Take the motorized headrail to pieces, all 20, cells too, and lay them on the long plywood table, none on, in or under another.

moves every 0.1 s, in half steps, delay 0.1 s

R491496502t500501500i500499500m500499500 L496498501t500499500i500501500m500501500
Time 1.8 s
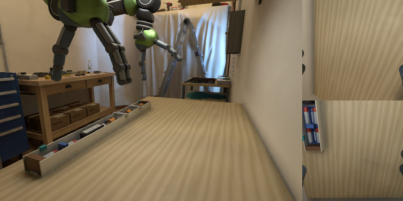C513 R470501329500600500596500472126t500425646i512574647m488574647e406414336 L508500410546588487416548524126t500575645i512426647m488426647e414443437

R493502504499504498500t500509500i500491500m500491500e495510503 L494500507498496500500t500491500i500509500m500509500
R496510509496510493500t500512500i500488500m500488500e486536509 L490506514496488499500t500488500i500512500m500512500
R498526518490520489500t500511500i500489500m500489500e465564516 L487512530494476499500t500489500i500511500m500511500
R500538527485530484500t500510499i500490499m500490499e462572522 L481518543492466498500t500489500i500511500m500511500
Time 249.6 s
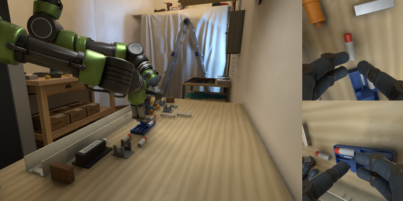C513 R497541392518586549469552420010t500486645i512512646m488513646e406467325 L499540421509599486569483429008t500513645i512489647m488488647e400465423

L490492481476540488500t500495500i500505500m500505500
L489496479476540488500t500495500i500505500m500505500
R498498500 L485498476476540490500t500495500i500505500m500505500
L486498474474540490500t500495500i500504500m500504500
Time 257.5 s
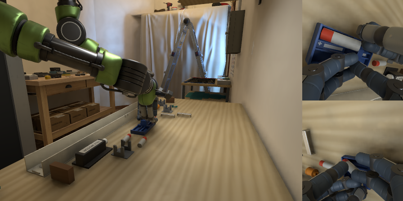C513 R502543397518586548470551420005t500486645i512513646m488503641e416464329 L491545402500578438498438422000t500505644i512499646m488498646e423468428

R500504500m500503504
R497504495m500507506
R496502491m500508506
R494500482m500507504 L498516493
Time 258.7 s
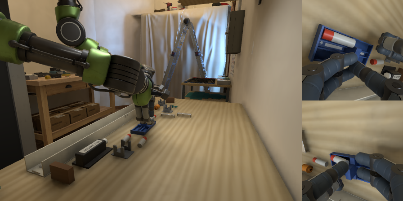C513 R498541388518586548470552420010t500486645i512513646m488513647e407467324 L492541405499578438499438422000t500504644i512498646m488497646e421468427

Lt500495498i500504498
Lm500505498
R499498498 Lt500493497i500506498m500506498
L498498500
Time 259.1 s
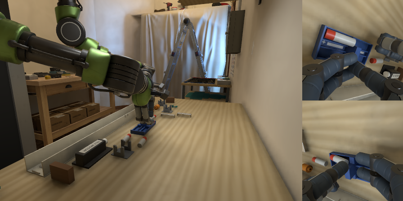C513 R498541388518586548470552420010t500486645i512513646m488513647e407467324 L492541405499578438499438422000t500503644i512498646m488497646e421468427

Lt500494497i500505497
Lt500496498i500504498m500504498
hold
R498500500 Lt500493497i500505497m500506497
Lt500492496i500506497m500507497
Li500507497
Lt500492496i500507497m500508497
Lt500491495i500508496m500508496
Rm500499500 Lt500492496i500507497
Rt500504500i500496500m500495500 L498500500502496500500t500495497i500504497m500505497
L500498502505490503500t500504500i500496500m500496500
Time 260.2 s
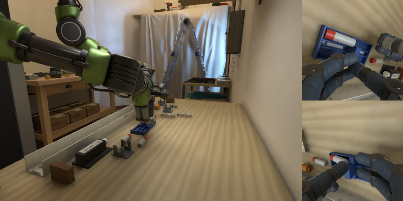C513 R498541387518586548470552420010t500486645i512513646m488512647e407467324 L492541405499578438499438422000t500502644i512498646m488498646e421468427

Rt500504500i500495500m500495500 L501498506510480509500t500514502i500487501m500487501
Rt500504500i500495500m500495500 L502496511515472514500t500516502i500485501m500485501
R491498504502500499500t500504500i500495500m500496500 L503496515519466517500
R481498512507500498500t500504500 L503496515520462517500
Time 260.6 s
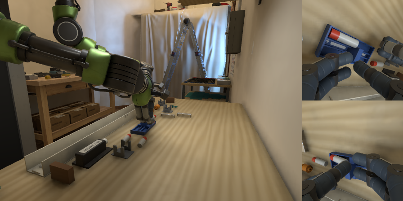C513 R498541387518586548470552420000t500491645i512507647m488506647e407467324 L493541407501582443511443419012t500515645i512487646m488486647e416468425

R469502525514500495500t500502499i500498499m500497499 L504496515520460517500
R462504538520502493500t500510495i500492496m500491496 L505496514520460517500
R467512541518502492500t500519489i500485492m500484492 L506498510520460517500
R481522537t500523486i500481490m500481489 L506498508522460518500
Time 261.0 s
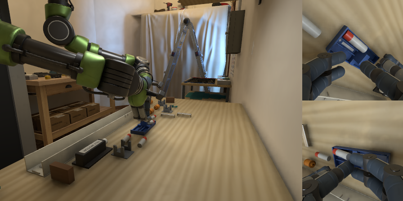C513 R493541393521580556471559425000t500496643i512502645m488502645e404467324 L494540410503589455537457418020t500519646i512482646m488482647e409467423

R494526523i500483491m500482490 L508500502522460518500
R500528510 L511500498522460518500
R500522502t500518489 L510502494522458518500
L511502490520458517500
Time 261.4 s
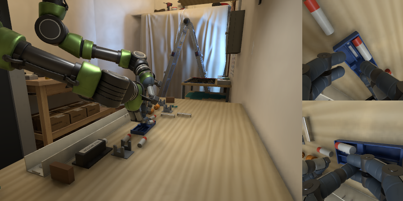C513 R493545396522579557472562426000t500499642i512500644m488499644e406467325 L495541410502594466557470423020t500519646i512482646m488482647e404466423

Rm500486492 L509504488520460517500
Rt500516491i500489494m500488494 L513504487520460517500
Rt500512493i500492496m500491496 L516504485522460518500
Rt500509496i500495498m500494498 L516506483522460518500
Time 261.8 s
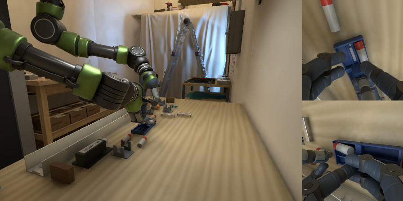C513 R493545396523579558472562427000t500498642i512499643m488498644e407467325 L497542408498598479577488438020t500519646i512482646m488482647e402466426

Rt500506498i500498499m500497499 L516504483520460517500
Rt500507497i500497499 L514504483520460517500
Rt500509496i500496498m500496498 L513504487517464514500
Rt500510495m500495497 L511502488514472512500
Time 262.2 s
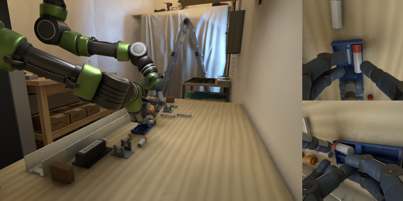C513 R493545396522579558472562427000t500496643i512499644m488498644e407467325 L500543406491599489590503456020t500519646i512482646m488482647e405467429

Rt500511495i500495498 L508500494511480507500
Rt500512494i500494497m500494497 L503500497
hold
Rt500513494i500493497m500493497
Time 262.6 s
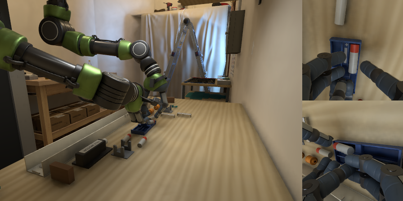C513 R493545396523579558472562427000t500497643i512498643m488498644e407467325 L501543405489599493593508464020t500519646i512482646m488482647e408467429

Rt500513493m500492496
Rt500514493i500492496
Rt500515492m500491495 L499502498
Ri500491495 L498510493498502500500
Rt500516491m500490495 L497520489
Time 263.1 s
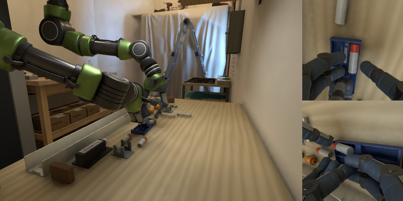C513 R493545396523579558472562427000t500497643i512498643m488498644e407467325 L500544405489599493593508464020t500519646i512482646m488482647e408467429

Rt500514492i500492496m500491495 L497528489
Rt500511495i500495498m500495497 L498530491500502500500
Rt500507497i500498499m500498499 L499526494
Rt500503500i500501501m500501501 L500520498
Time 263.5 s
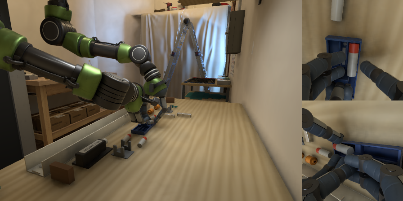C513 R493545396523579558472562427000t500497643i512498644m488498644e407467325 L500548403489599493592508463020t500519646i512482646m488482647e409467429

Rt500504499m500499500 L500514500
Rt500505498i500499500
Rt500507497m500498499
Rt500508497i500498499 L498500500
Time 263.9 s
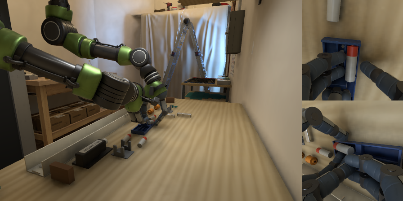C513 R493545396523579558472562427000t500496644i512498644m488498644e407467325 L500550403489599493592508463020t500519646i512483646m488482647e410467429

Rt500509496i500497499m500497499
Rm500496498 Lt500499500m500501500
Rt500510495i500496498 Lt500495500m500506500
Rt500511495m500495498
Ri500495497m500495497 Lt500495500m500506500
Rt500512494m500494497 Lt500495500m500501499
Ri500494497 Lt500499500m500502499
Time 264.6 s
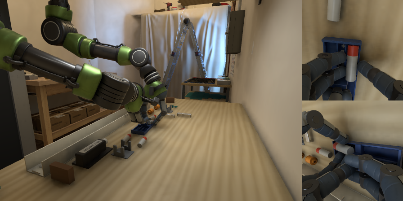C513 R493545396523579558472562427000t500496643i512498643m488498644e407467325 L500550403489599493592508462013t500514646i512483646m488486648e409467429

Ri500495498 Lt500495497i500503499m500506497
Rt500507497i500498499m500498499 Lt500491495i500507498m500511496
Rt500503499i500501501m500501501 Lt500488494i500509497m500513495
Ri500502501 L500498500
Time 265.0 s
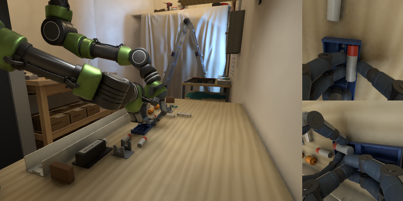C513 R493545396523579558472562427000t500496643i512498643m488498644e407467325 L500550403489599493592508462010t500512644i512484646m488486647e409467429

Ri500501501 L500494500t500490496
Rt500505498i500500501m500499500 L500488500
Rt500506498i500499500 L500480500
Rt500507497m500499499 L500470500
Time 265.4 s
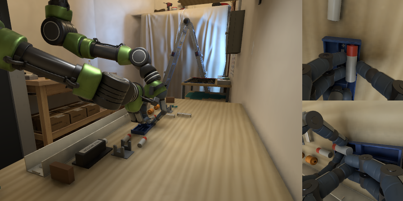C513 R493545396523579558472562427000t500495644i512498644m488498644e407467325 L500549403489599493592508463009t500512644i512485646m488486647e409467429

Rt500508497i500498499m500498499 L500460500
Rt500509496 L500464502
Rt500509496i500497499m500497499 L500476502
Rt500510495m500496498
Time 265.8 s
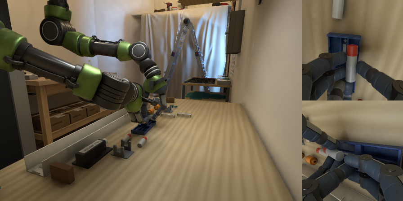C513 R493545396523579558472562427000t500496643i512498644m488498644e407467325 L500543403489599493592507463009t500512644i512485646m488487647e408467429

Ri500496498 L498496500
Rt500511495m500495498
Rt500512494i500495497m500495497
Rm500494497 L501500502
Rt500513494i500494497 L511498513503502497500
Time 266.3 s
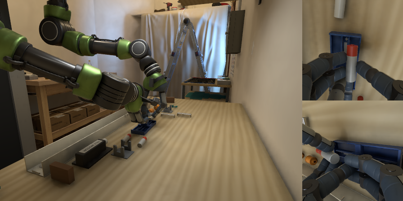C513 R493545396523579558472562427000t500496643i512498643m488497643e407467325 L500542403489599493592508463009t500512644i512485646m488487647e407467429

Rt500509496i500497499m500496498 L524498528506506493500
Rt500505498i500500501m500499500 L543496552511512488500
Rt500501500i500503501m500502501 L556498567514516485500
Rt500502500 L561512572514518483500
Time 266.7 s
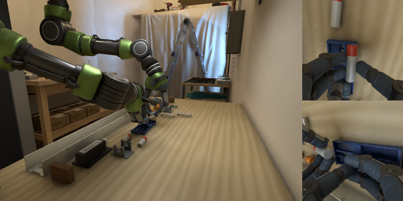C513 R493545396523579558472562427000t500496643i512498644m488498644e407467325 L505542408493600497591505459009t500512644i512485646m488487647e410467428

Rt500504499i500502501 L554528565512516484500
Ri500501501m500501501 L537542544509512488500
Rt500506498i500500501m500500501 L519546523
Ri500499500m500499500 L506540510
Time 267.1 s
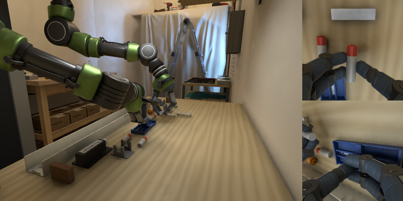C513 R493545396522579558472562427000t500495644i512498643m488498644e407467325 L513547418500600503588501452009t500512644i512485646m488487647e415468427

Rt500507497 L501530502t500491497i500508497
Rt500508496i500498499m500498499
Rt500509496
Rt500509496i500497499m500497499
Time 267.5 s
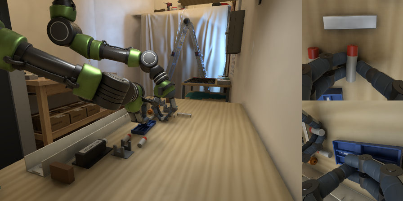C513 R493545396522579558472562427000t500496643i512498643m488497644e407467325 L514551419501600504587501451009t500512644i512485646m488487646e416468427

Rt500510495m500497498
Ri500496498m500496498
Rt500511495 Lm500511496
L498502501t500496499i500504499m500505499
Rt500506498i500499500m500499500 L498504501t500501500i500499500m500499500
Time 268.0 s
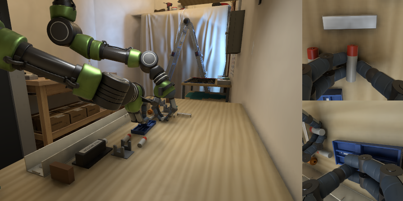C513 R493545396523579558472562427000t500496643i512498643m488497643e407467325 L513551419501600504587501451009t500512645i512485646m488487646e416468427

Rt500502499i500502501m500502501 Lt500502500i500498500m500498500
Rt500502500i500503502 Lt500502499i500497500m500496500
Ri500502501 Lt500503500i500496500m500495501
Rt500504499 Lt500508500i500494500m500491500
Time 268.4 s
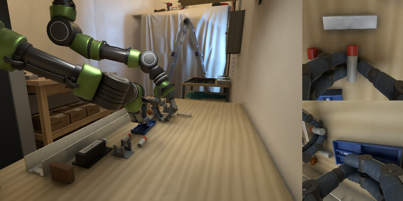C513 R493545396523579558472562427000t500495644i512498644m488498644e407467325 L513552419502600504587501451014t500515644i512482646m488486646e416468427

Rt500505498i500501500m500501500 L498494500t500509501i500496501m500490501
Rt500506497m500500501 L498480500t500510501m500489501
Rt500507497i500499500m500499500 L500464500
L500454500t500501500m500499500
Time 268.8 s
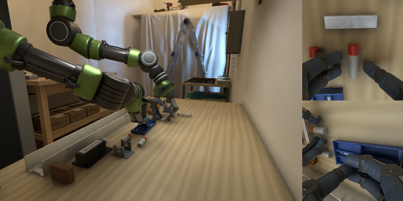C513 R493545396522579558472562427000t500496643i512498643m488498644e407467325 L513549419502600504587501451031t500525645i512478647m488475646e415468427

Rt500508497i500498500m500498499 L500460500t500498500m500502500
Rt500508496i500498499 Lm500503500
Rt500509496i500497499m500497499
Rt500506498i500500501m500499500
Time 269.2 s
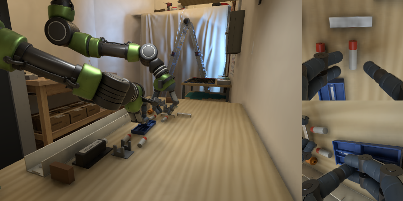C513 R493545396523579558472562427000t500496644i512498644m488497644e407467325 L513544419501600504587501451028t500523645i512478647m488478646e414468427

Rt500502500i500503502m500502502
Rm500503501
R498506500t500503499i500502501m500502501 L500494502
R498496500t500504499 L500476502
R498480500t500506497i500501500m500501500 L500456502500502500500
R497450497i500499500m500499500 L498434508500508500500
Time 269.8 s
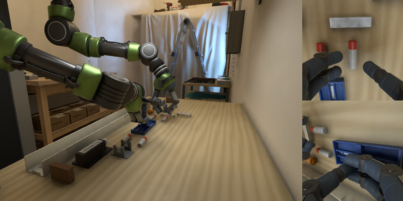C513 R493545396522579557472562426000t500496644i512499644m488499645e406467325 L514542419502600504587501451028t500523645i512478647m488478646e413468427

R494424492498498501500t500505498 L498422516500518502500
R489416487484498506500t500506497i500496498m500496498 L498426526498528501500
R485420478470498511500 L498434533497538503500
R484428471459498515500i500496498 L499442537497544503500
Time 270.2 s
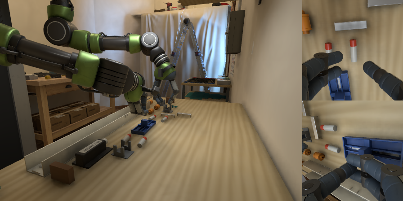C513 R491532394519583552471555422000t500497643i512500645m488500645e399468322 L514530422501600503580501440028t500523645i512478647m488478646e413467427

R484434465455498516500t500507496i500495497m500495497 L501446537498548501500
R482438463453498517500t500509496i500493497m500493497 L503448540496548501500
R482442465455500518500t500510495m500493496 L503452538496546501500
R485450470461500515500t500510495i500492497m500492496 L501460531497538503500
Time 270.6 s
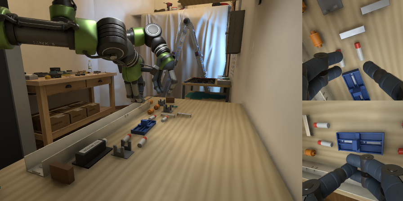C513 R489522388511595530469531410000t500498643i512500645m488500645e398468322 L514521429501600501561500421028t500523645i512478647m488478646e418468426

R487462476470500511500t500509495m500493496 L499470522500528502500
R492476484482500506500 L497482512500516502500
Ri500493496
R497496495496500501500t500510495i500492496m500492496
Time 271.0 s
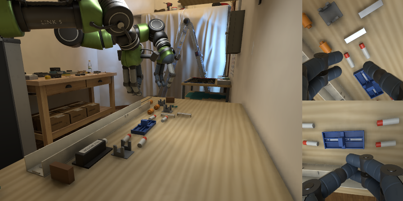C513 R487518385506598517467518407000t500498643i512500645m488500645e399468323 L514518432500600500551500414028t500523645i512478647m488478646e421468427

Rt500511494 L498498500
Rt500512493i500491495m500491495
Rm500490495
Rt500513492i500490494
Rt500514492i500489494m500488494
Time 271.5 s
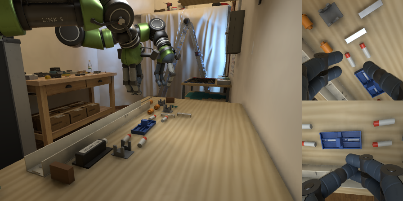C513 R487518385506599516467517407000t500499642i512499644m488500645e400467323 L514517432500600500551500414028t500523645i512478647m488478646e421468427

R494500501t500516491i500488493m500487493 L495498497
Rt500517490i500487493
Rt500516490
hold
R498498500t500516490m500487493
hold
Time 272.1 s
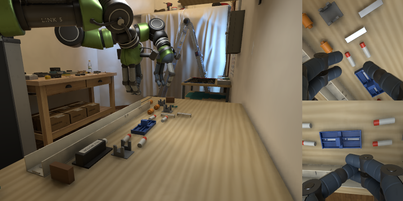C513 R487518385506599516467517407000t500499642i512499644m488499644e399467323 L514517431500600500551500414028t500523645i512478647m488478646e421468427

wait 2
Rt500513492i500490494m500490494 Lt500508500i500492500m500492500
Rt500495499i500507500m500507500 Lt500516500i500484500m500484500
Rt500475503i500523502m500529502
Rt500463504i500536503m500536503
Rt500467504
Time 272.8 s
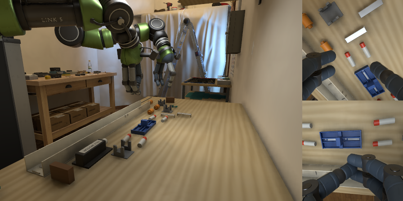C513 R487518385506599516467517407007t500487644i512510645m488513646e399467323 L514517431500600500551500414055t500537645i512465647m488464647e421468427

Ri500521500m500518500
hold
hold
Ri500502500
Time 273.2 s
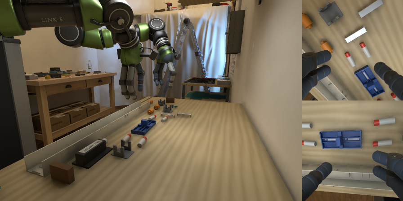C513 R487518385506599516467517407058t500462646i512537646m488537647e399467323 L514517431500600500551500414059t500539645i512463647m488462646e421468427

hold
hold
hold
hold
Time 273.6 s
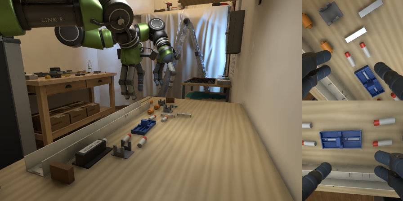C513 R487518385506599516467517407059t500462646i512538646m488538647e399467323 L514517431500600500551500414059t500539645i512463647m488462646e421468427

hold
hold
hold
hold
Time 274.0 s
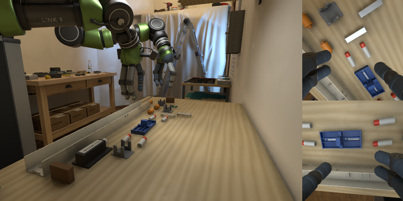C513 R487518385506599516467517407059t500462646i512538646m488538647e399467323 L514517431500600500551500414059t500539645i512463647m488462646e421468427

done
